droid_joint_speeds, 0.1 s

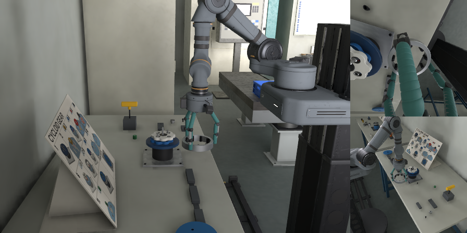R joints 65 -79 44 135 25 1 19, 383 -76 55, 0 1 -100, -50 -86 -1, 120. Torso joints 824. Base. Camera 559 1097 532, -7 -95 -30, -100 7 2

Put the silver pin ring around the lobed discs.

[-0.90, 1.11, -0.57, 0.57, -0.14, -0.01, -0.07, 0.11, 0.000, 0.000, 0.000, 0.00]
